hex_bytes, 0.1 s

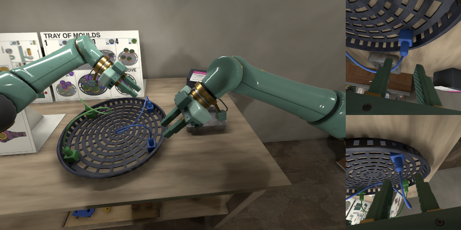R -18 284 260, -69 71 -16, 22 0 -97, 34. L -147 284 456, 70 71 -8, 11 0 99, 34. Base. Head 5 42. Camera 386, 0 67 74, 100 0 0

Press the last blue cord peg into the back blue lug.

79281074D7A38B2783B1D79A7FF7518018907FFB1D800800800800800
